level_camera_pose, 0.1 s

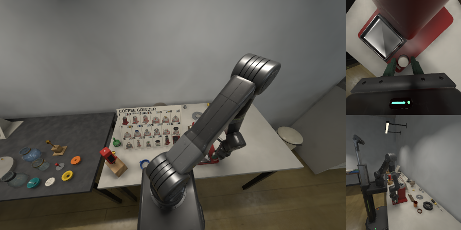R 276 773 374, -21 97 15, 58 0 82, 40. Base. Camera 816, 0 72 69, 100 0 0
R569693344479597515558500582040 B500500500

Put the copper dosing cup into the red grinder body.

R571687343479597515559500581060
